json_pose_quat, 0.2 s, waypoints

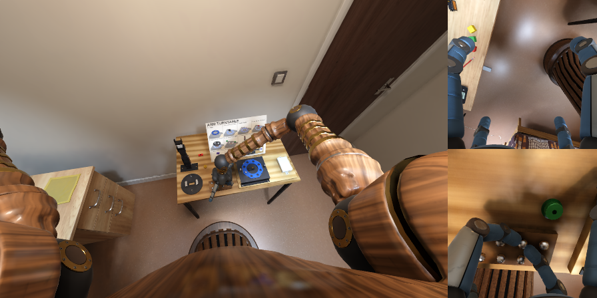R 476 -47 13, 0 0 -100, -60 -80 0, 14, tips 0 -16 162, 144 0 159, 0 17 162, -146 0 157. L 0 674 420, 0 -1 -100, 95 -32 1, 195, tips 0 110 179, 110 0 179, 0 -110 179, -110 0 179. Base. Camera 106 -6 988, 54 -7 -84, -13 -99 0
{"right": {"position": [0.476, -0.047, 0.013], "rotation": [0.000, -0.948, 0.319, 0.000], "gripper": 0.014, "thumb": [0.000, -0.016, 0.162], "index": [0.144, 0.000, 0.159], "middle": [0.000, 0.017, 0.162], "ring": [-0.146, 0.000, 0.157]}, "left": {"position": [0.000, 0.674, 0.420], "rotation": [0.004, 0.813, 0.582, 0.000], "gripper": 0.195, "thumb": [0.000, 0.110, 0.179], "index": [0.110, 0.000, 0.179], "middle": [0.000, -0.110, 0.179], "ring": [-0.110, 0.000, 0.179]}, "base": [0.000, 0.000, 0.000]}

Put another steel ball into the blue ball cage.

{"right": {"gripper": 0.007, "thumb": [0.000, -0.012, 0.163], "index": [0.146, 0.000, 0.157], "middle": [0.000, 0.013, 0.163]}}
